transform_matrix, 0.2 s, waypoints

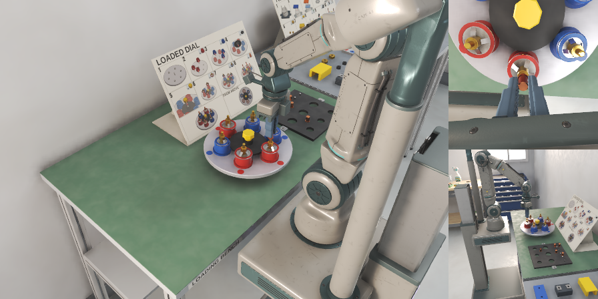R 311 -103 147, 0 0 -100, 13 -99 0, 12. Base. Camera -211 710 885, 50 -58 -64, -76 -65 0
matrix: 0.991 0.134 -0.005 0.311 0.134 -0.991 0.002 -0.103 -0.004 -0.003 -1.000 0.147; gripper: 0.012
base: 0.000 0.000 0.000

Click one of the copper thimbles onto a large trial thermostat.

matrix: 0.991 0.134 -0.005 0.310 0.134 -0.991 0.003 -0.103 -0.005 -0.003 -1.000 0.142; gripper: 0.000
